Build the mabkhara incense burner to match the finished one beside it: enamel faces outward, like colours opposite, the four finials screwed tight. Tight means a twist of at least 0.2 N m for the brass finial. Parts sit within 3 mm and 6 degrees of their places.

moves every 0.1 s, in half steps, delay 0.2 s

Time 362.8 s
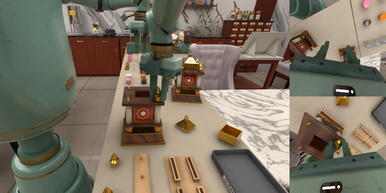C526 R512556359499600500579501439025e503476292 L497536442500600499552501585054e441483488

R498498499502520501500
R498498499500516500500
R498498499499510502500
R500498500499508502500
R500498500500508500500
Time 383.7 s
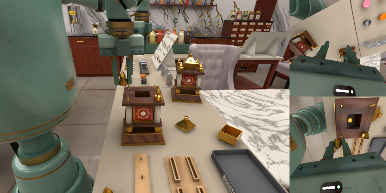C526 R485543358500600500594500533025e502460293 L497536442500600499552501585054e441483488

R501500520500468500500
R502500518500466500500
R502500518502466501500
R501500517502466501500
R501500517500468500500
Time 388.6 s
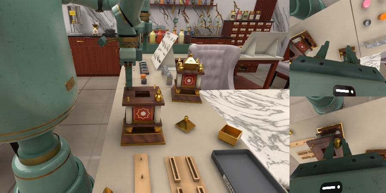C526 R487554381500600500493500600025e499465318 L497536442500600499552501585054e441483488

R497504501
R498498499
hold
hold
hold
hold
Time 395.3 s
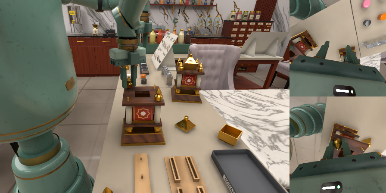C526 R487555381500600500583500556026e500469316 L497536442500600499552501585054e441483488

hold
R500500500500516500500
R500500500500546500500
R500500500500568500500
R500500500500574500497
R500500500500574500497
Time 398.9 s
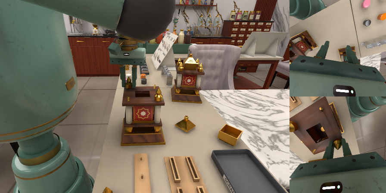C526 R487555380500600500401500512040e498496309 L497536442500600499552501585054e441483488

hold
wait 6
R500500500500486500500
R500500500500462500500
R498498499500446500500
R498498499500440500500
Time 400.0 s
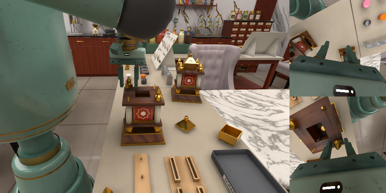C526 R487555381500600500400500497040e499495310 L497536442500600499552501585054e441483488

R500500500500438500500
R500500500500440500500
R500498500500442500500
R498498499500440500500
R498500499500440500500
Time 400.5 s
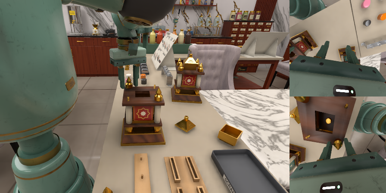C526 R487555381500600500418500443040e500489310 L497536442500600499552501585054e441483488

R498500499500440500500
R501498498500442500500
R500498500500440500500
R500500500500440500500
R498500499500440500500
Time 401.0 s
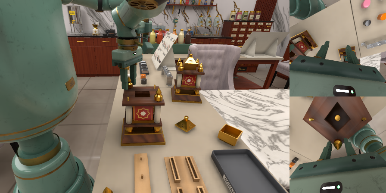C526 R487555381500600500463500407040e500484311 L497536442500600499552501585054e441483488

R500498500500440500500
R499498497500442500500
R498498499500442500500
R500498500500440500500
R500500500500440500500
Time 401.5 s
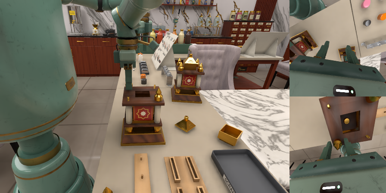C526 R487555380500600500520500402040e501480312 L497536442500600499552501585054e441483488

R500500500500440500500
R498500499500440500500
R498498499500442500500
R498498499500442500500
R500500500500440500500
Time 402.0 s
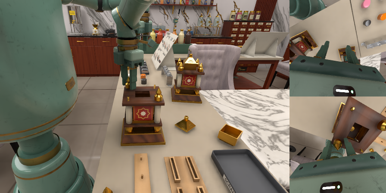C526 R487555381500600500571500429040e500475314 L497536442500600499552501585054e441483488

R498500499499440502500
R500498500500440500500
R500498500500440500500
R498500499500454500500
R498500499500480500500
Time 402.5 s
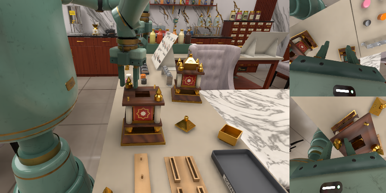C526 R487555381500600500598500480040e500472315 L497536442500600499552501585054e441483488

hold
R499498502
hold
hold
hold
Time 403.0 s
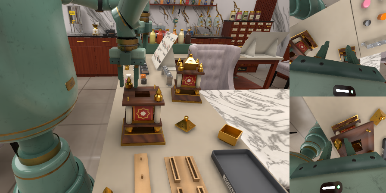C526 R487555381500600500599500489040e500471316 L497536442500600499552501585054e441483488

hold
R501500498500500500497
R500500500500500500497
R498500499500500500497
hold
R500498500500500500497
R500498500
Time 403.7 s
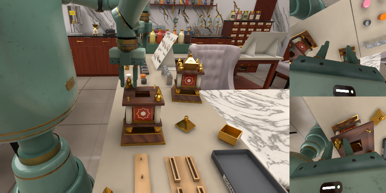C526 R487555381500600500599500489033e500472316 L497536442500600499552501585054e441483488

R500500500500500500497
hold
R498498499500500500497
R498498499
R498498499500500500497
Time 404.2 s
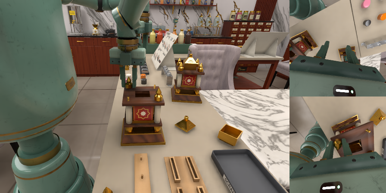C526 R487555381500600500599500489026e500472316 L497536442500600499552501585054e441483488

hold
R498498499500500500497
R498498499500500500497
R498498499500500500497
R498498499500500500497
R498498499500500500497
R498498499500500500497
R498498499500500500497
R498498499500500500497
R498498499500500500497
R498498499500500500497
R498498499500500500497
R498498499500500500497
R500498500500500500497
R500498500500500500497
R500498500500500500497
R498498499500500500497
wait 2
R500498500500518500497
R500498500500550500497
R500498500500570500497
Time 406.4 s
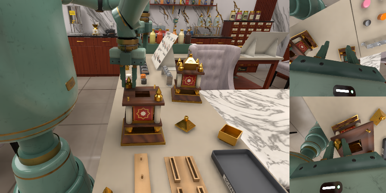C526 R487555381500600500599500483026e500472316 L497536442500600499552501585054e441483488

R500498500500578500497
R500498500501578498497
R500498500501576498497
R500498500500578500500
R498498499500578500500
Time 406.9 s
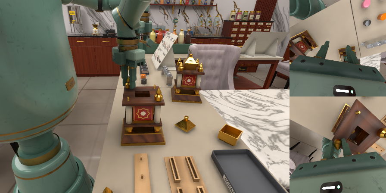C526 R487555381500600500563500422026e500476314 L497536442500600499552501585054e441483488

R498498499500578500500
R498498499500576500500
R498498499500576500500
R498498499500578500500
R498498499500578500497
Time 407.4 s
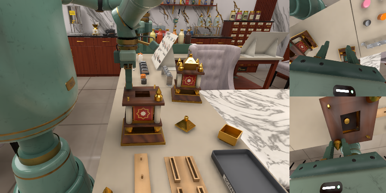C526 R487555380500600500494500400026e501481312 L497536442500600499552501586054e441483488

R498498499500576500500
R498498499500578500500
R498498499502578501500
R498498499502578501500
R498498499500578500500
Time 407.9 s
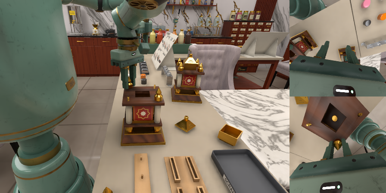C526 R487555380500600500427500431026e500487311 L497536442500600499552501585054e441483488

R498498499500576500500
R500498500500576500500
R500498500500578500500
R500498500500560500500
R500498500500528500500
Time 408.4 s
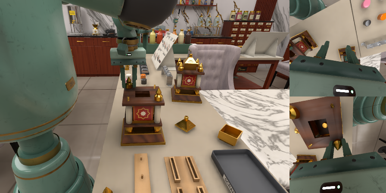C526 R487555380500600500400500499026e499493310 L497536442500600499552501585054e441483488

hold
hold
R500500500500500500514
hold
hold
